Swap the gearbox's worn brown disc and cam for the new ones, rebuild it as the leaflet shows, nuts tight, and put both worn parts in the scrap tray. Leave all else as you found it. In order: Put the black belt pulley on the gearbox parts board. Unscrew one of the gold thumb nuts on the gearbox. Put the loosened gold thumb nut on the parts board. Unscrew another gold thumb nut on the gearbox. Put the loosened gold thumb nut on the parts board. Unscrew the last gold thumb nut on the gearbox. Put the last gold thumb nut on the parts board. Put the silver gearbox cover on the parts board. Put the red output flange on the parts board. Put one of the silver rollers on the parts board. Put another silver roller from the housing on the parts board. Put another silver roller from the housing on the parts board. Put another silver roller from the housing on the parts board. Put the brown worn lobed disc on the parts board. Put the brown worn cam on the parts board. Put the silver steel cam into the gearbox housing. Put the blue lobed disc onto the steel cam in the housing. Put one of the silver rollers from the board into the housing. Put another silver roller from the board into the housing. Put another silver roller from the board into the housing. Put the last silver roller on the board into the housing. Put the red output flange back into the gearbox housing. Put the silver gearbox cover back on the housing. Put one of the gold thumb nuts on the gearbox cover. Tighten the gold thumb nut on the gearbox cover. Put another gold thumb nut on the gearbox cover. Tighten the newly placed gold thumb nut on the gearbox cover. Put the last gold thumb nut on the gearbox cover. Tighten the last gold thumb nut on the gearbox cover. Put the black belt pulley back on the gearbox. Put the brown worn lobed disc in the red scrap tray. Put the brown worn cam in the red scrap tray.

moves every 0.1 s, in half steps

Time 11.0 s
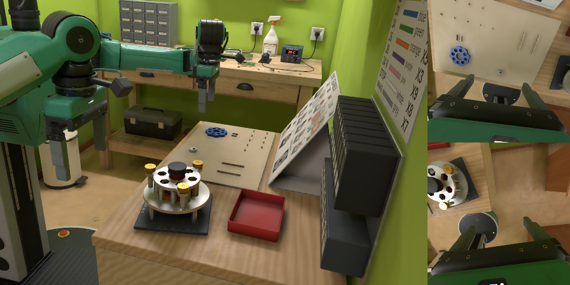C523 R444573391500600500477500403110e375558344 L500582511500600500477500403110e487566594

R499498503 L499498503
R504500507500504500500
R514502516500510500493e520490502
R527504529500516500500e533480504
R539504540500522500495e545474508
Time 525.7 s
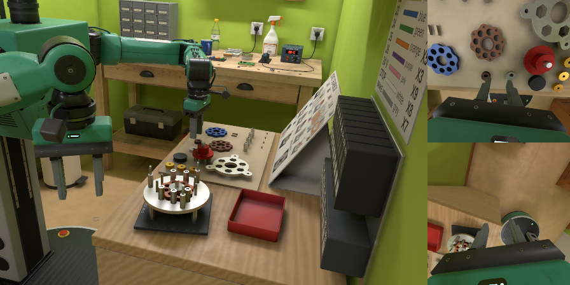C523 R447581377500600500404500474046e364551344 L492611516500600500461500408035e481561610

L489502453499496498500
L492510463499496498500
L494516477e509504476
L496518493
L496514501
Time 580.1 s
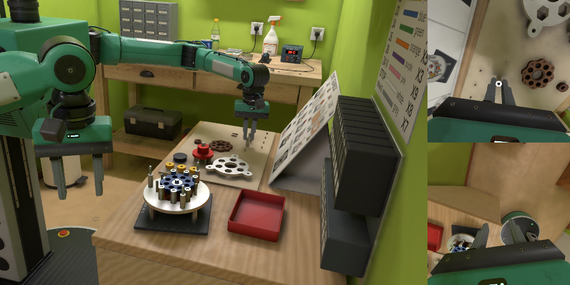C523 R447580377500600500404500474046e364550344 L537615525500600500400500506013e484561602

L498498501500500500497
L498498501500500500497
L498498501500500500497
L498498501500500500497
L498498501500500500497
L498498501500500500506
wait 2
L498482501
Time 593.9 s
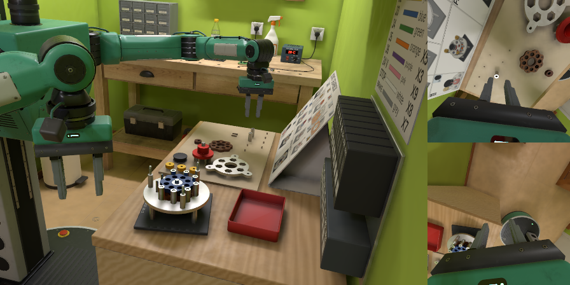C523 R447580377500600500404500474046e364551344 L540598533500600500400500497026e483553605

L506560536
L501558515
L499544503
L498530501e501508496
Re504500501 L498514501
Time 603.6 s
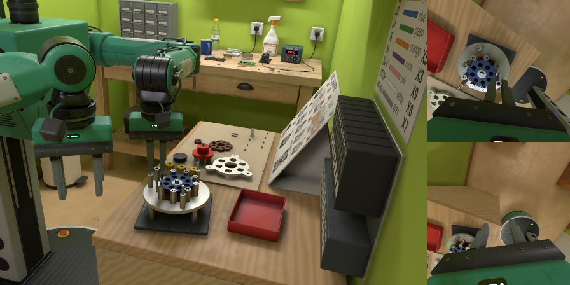C523 R447581377500600500404500474046e364551344 L472594426501600500400501490013e480548519

L499504503
L499504503
L499506503
L499508503
L499508503
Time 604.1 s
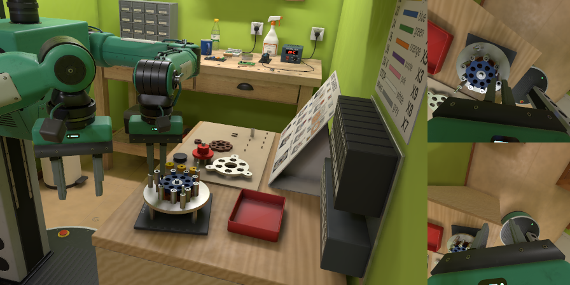C523 R447581377500600500404500474046e364551344 L472596426500600500400500490013e480549519

L499508503
L499508503
L499508503e499500498
Re502502499 L499508503
L499508503e499504498
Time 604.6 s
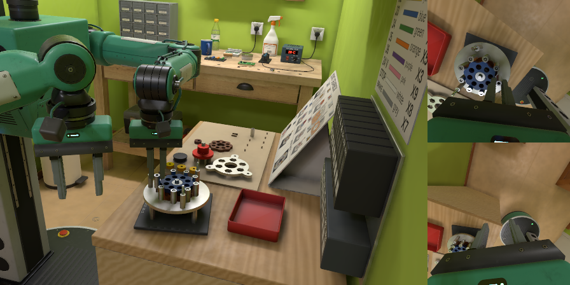C523 R447580377500600500404500474046e364550344 L472599426501600500400501490013e480550519

Re504510501 L499510503
L499506503
L497510503
L498502501e499496498
L497502503
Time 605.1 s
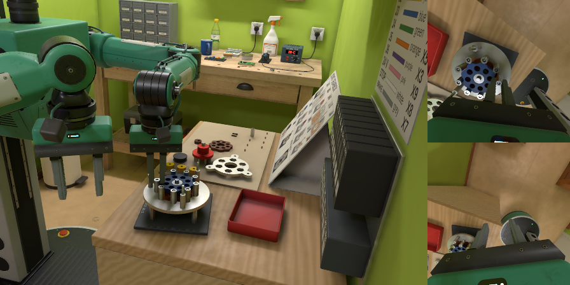C523 R447580377500600500404500474046e364551344 L472602426500600500400500490013e480551519

hold
L499502503
L499498503
hold
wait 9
L499498503500500500515
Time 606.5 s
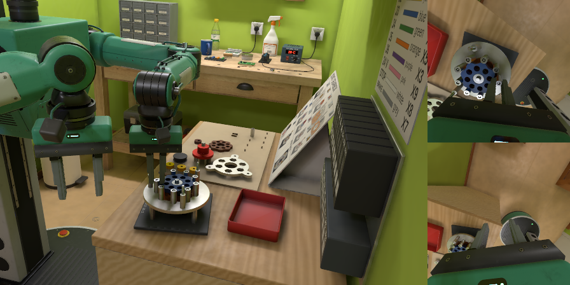C523 R447581377500600500404500474046e364550344 L472602426500600500400501490013e480551519

L499498503500500500509
hold
L498498501500500500496
hold
hold
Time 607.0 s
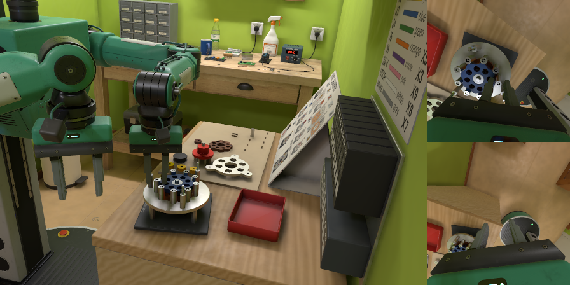C523 R447581377500600500404500474046e364550344 L472602426500600501400500490024e480551519

hold
hold
L499480504
L499460504
L499436503
L500424506
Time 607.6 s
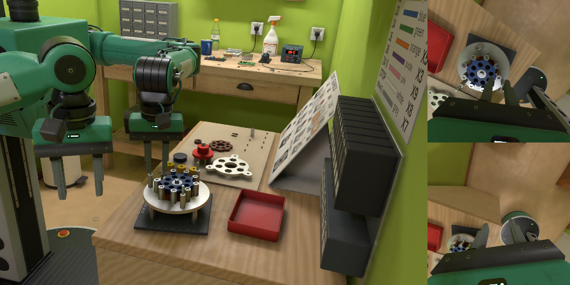C523 R447581377500600500404500474046e364550344 L472592426500600500400500490024e480548519

L513434527500502500500
L530456551500504500500
L539480567498504501500e527492561
L541496573500504500500
L541504573500504500500
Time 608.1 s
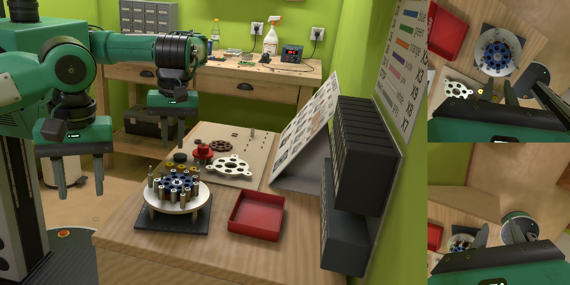C523 R447580377500600500404500474046e364551344 L481585441501600500400501493024e485543531

L541504573500504500500
L544504574500504500500
L546502575500506500500e517504568
L546502575
L544502576500504500500
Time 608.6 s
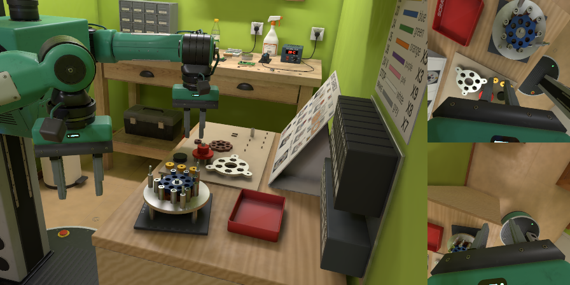C523 R447581377500600500404500474046e364550344 L493587460500600499400500497024e490545550

L544504576503504501500
L544502574503506501500
L544504574500506500500e503502565
Re504504501 L544502574
L544502576500504500500
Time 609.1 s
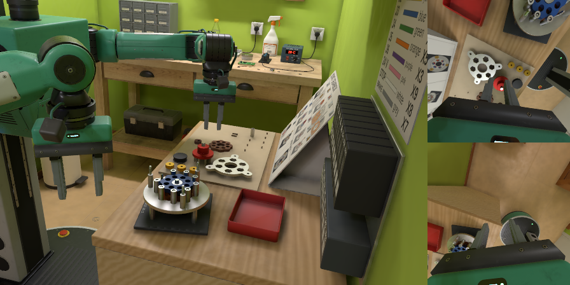C523 R447581377500600500404500474046e363550344 L505588479500600500400500502024e492547569

L542502575500504500504
L544500574500504500500e494498559
Re504500501 L544502576500504500497
L544502576500506500500e491502554
L544506576
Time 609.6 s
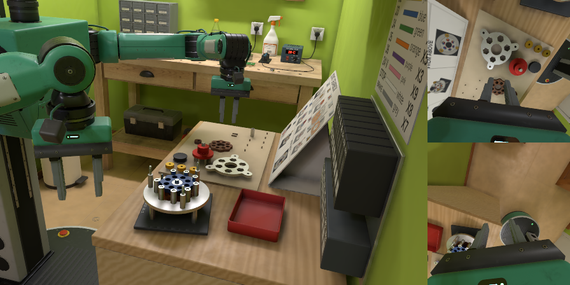C523 R447581377500600500404500474046e364551344 L517589498500600500400500507025e490549585

L546498573501504497500
L544502574502504499500
L544502576500504500500
L544502576500504500504e487500542
L544502576500506500500
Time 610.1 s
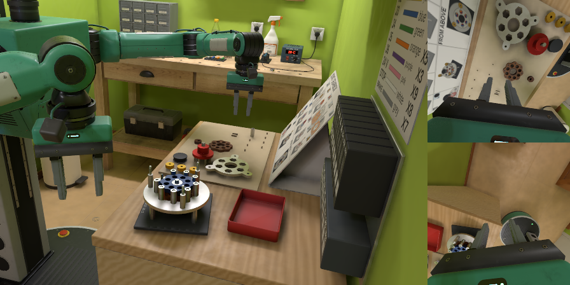C523 R447580377500600500404500474046e364550344 L530590518500600500401500510029e486549598

L544502574500506500497
L544504574
L544506574499504498500
L539516573
L532528571
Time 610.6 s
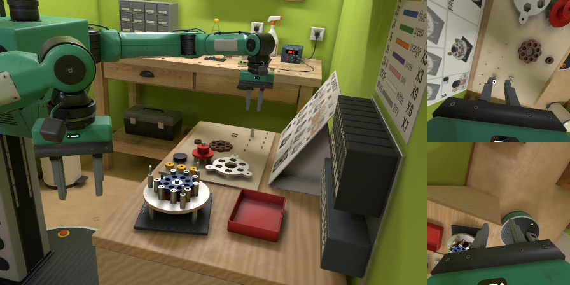C523 R447580377500600500404500474046e363550344 L541593537500600499401500514026e482550607

L522542566500502500500
L512554555
L506560536
L503558516
L501544504
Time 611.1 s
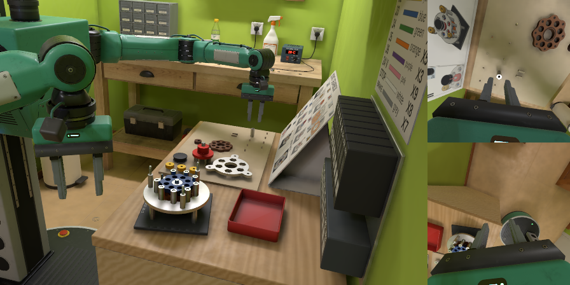C523 R447580377500600500404500474046e363550344 L544607547500600499401500515026e479557613

L498530501
L498514501
hold
L498498501
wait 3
L498498501
L497498499
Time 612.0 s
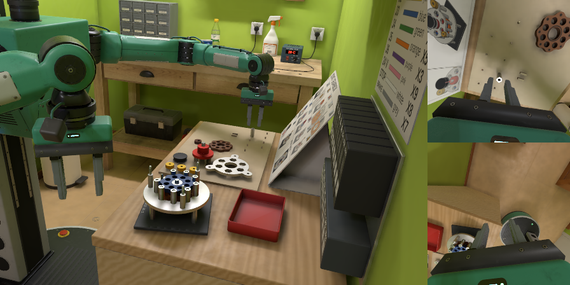C523 R447580377500600500404500474046e363550344 L544610546500600500401500515026e479559613

hold
hold
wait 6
L499506503
L497512503
L497514505
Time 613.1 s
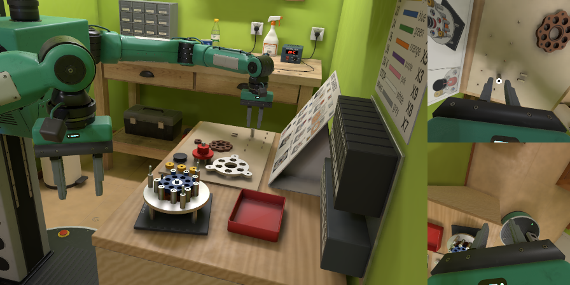C523 R447580377500600500404500474046e363550344 L544612546500600500401500515026e479560613

L497512503
L499514503
L498514501
L498508501
hold
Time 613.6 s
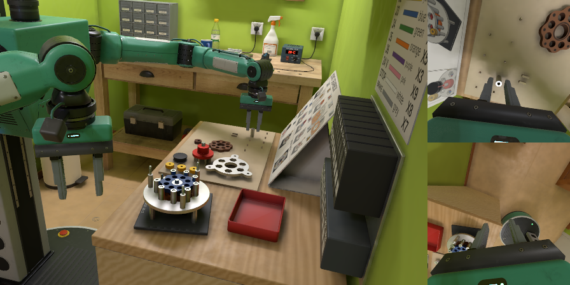C523 R447580377500600500404500474046e363550344 L544615547500600500401500515026e479561614

hold
L498498501502500499496
hold
L498498501500500500496
hold
L499498503500498500496
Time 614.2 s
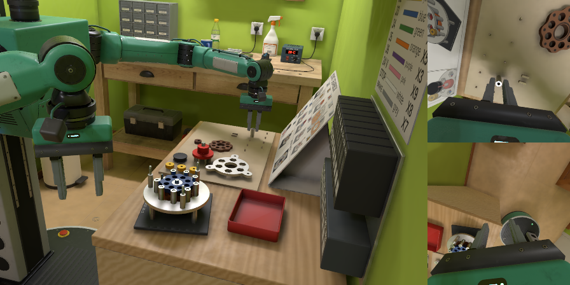C523 R447580377500600500404500474046e363550344 L544615546500600500401500515018e479561613

hold
L498498501500500500496
hold
hold
hold
L499480503499500498497e504478499
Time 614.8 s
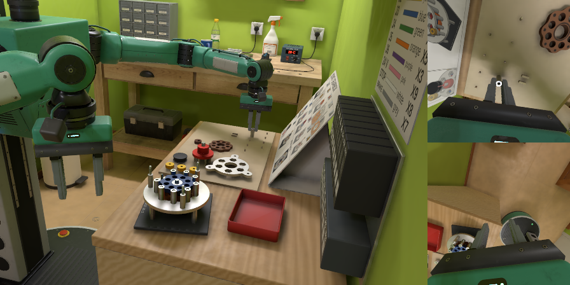C523 R447580377500600500404500474046e363550344 L544615547500600500401500514012e479561613

L497460499499500498497
L492438488500502500497
L485430473500504500500
L478428461500506500500
L473432452500508500500
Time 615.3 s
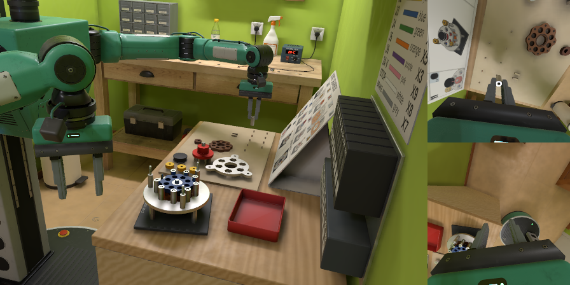C523 R447580377500600500404500474046e364550344 L541600541501600500401500517012e480554612

L470436449500508500500
L470436447500508500500
L466444444498508501500
L463454439498508501500
L457472434501508502500
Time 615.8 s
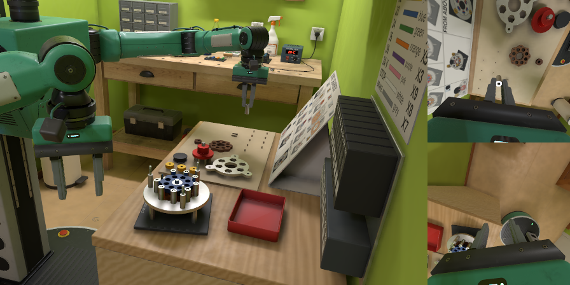C523 R447580377500600500404500474046e364550344 L533586527500600500403501524012e484548604

L453486429500508500500
L452494427500508500500
L453496429500508500500
L452496432500508500500
L452496432498508501500
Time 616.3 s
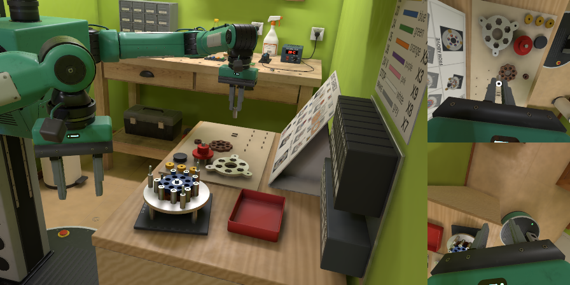C523 R447581377500600500404500474046e364550344 L521584507500600500405500531012e488548592

L451496430498508501500
L453496429500508500500
L453496429500508500500e509474444
L453496429500508500500
L451494430498508501500
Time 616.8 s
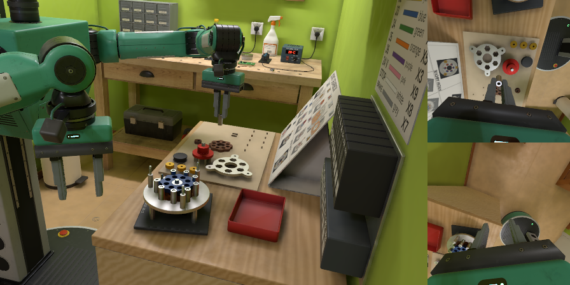C523 R447581377500600500404500474046e364551344 L509583488500600501408500538012e491544578

L453494429498508501500
L453494429500508500500
L453494429500508500500
L453496429498508501500e498492431
L452496432498508501500
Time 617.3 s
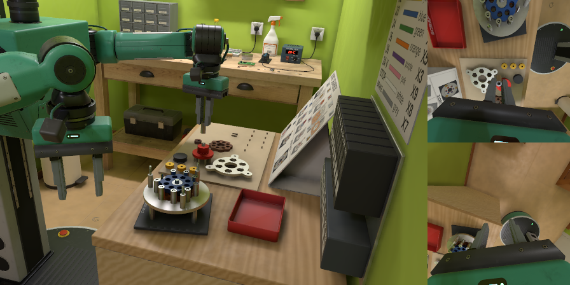C523 R447581377500600500404500474046e364551344 L497582469500600500411500545012e491543560

L452496432500508500500
L451496430500510500500
L453496429499508498500
L453496429497508499500
L453496429498508501500e482492426
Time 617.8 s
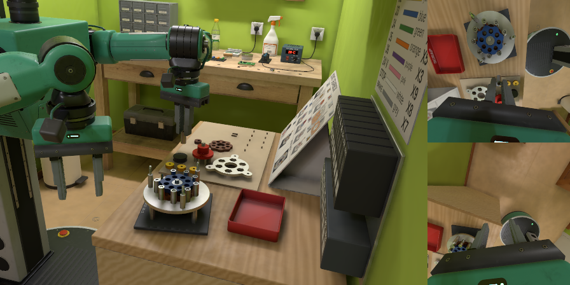C523 R447581377500600500404500474046e364551344 L486582451500600500414500551012e488542541

L451498430500508500500
L455508435500508500500
L461524446498506501500
L478540467497504499500
L492550490
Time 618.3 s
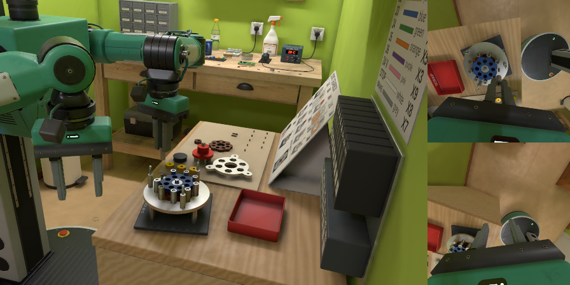C523 R447581377500600500404500474046e364550344 L474586434500600500418500557012e483544526

L499542503
L499528504
L497512503
L496502501500500500500
hold
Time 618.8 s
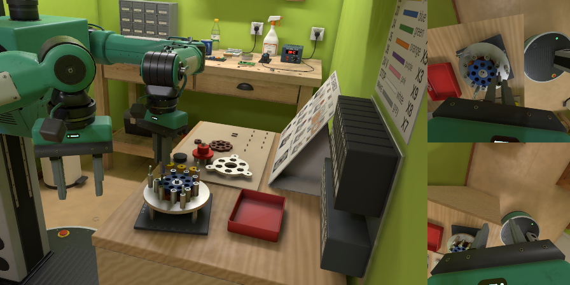C523 R447581377500600500404500474046e364550344 L474593434500600500418500557012e484548526

hold
hold
hold
L499498504
hold
L499498504
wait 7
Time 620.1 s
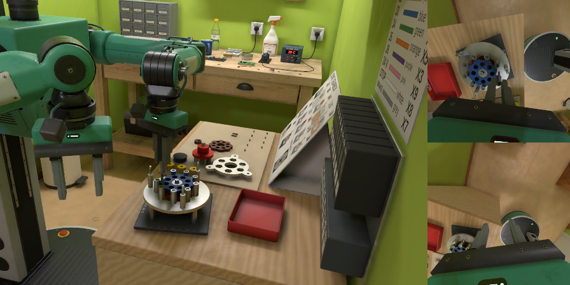C523 R447581377500600500404500474046e364550344 L474593434500600500418500557012e484548526

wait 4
L499500503
hold
L497502503
L497502503
L499504503
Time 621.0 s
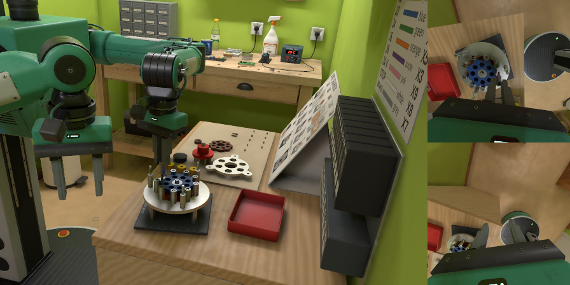C523 R447581377500600500404500474046e364550344 L474594434500600500418500557012e484548526

L499504503
L499504503
L499504503
L499506503
L499506503
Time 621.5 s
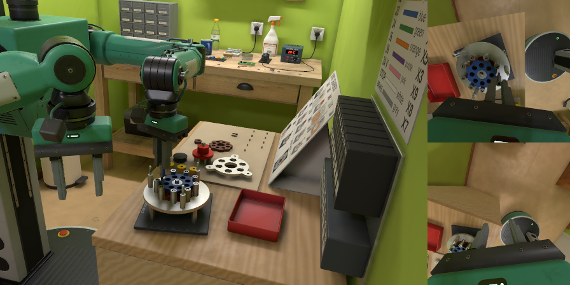C523 R447581377500600500404500474046e364550344 L474596434500600500418500557012e484549527

L499506503
L497506503
L497508503
L499508503
L499508503
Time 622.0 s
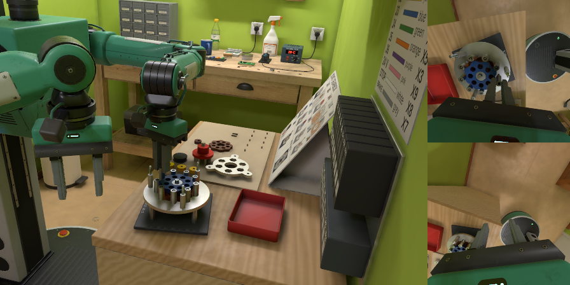C523 R447581377500600500404500474046e364550344 L474599434500600500418500557012e484551527

L499508503
L499508503
L499508503
L499510503
L499508503
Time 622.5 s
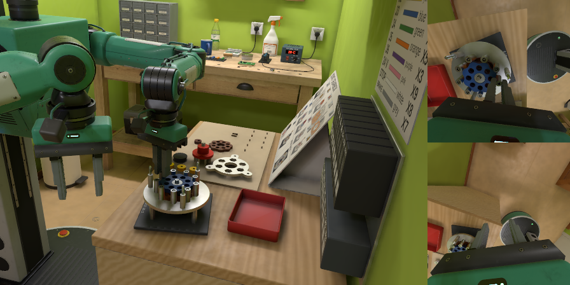C523 R447581377500600500404500474046e364550344 L474602434500600500418500557012e484552527

L499504503
hold
L499500503
L499500503
hold
